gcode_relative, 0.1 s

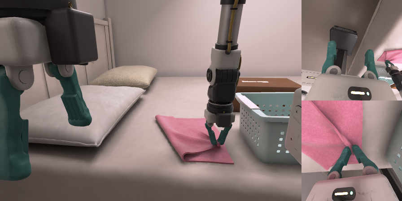R 194 -445 30, 0 0 -100, -99 -15 0, 3. L 399 -52 238, 0 0 -100, 0 -100 0, 72. Camera 282 81 312, 19 -94 -29, -98 -19 -4

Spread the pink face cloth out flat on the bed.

T1 G91 G1 X1.9 Y0.8 Z4.4 A0.0 B0.0 C0.0 S0.0
